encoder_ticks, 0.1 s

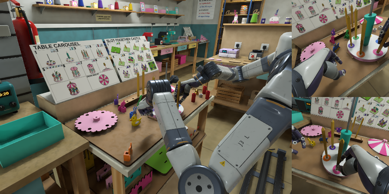R joints 51 36 -68 125 27 -74 92, 488 -4 97, 5 49 -87, 100 -5 4, 0, tips 15 36 124, 16 56 126, 6 45 63, -10 42 56, -22 41 51. L joints 20 43 -18 120 54 -75 34, 504 188 88, -6 -36 -93, -98 18 0, 11, tips 15 -28 125, 15 -65 126, 6 -43 74, -10 -40 66, -22 -39 59. Torso joints 655. Base. Camera 106 754 471, 57 -72 -39, -78 -62 0
2632,2458,1279,3472,2354,1211,3095,0,15,36,124,16,56,126,6,45,63,-10,42,56,-22,41,51,2281,2539,1846,3414,2658,1192,2433,11,15,-28,125,15,-65,126,6,-43,74,-10,-40,66,-22,-39,59,655,0,0,2048

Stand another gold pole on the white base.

2624,2458,1275,3468,2344,1219,3095,0,16,44,121,17,48,123,6,45,63,-10,42,56,-21,42,51,2281,2539,1846,3414,2658,1192,2433,11,15,-28,125,15,-65,126,6,-43,75,-10,-40,66,-21,-39,59,655,0,0,2048
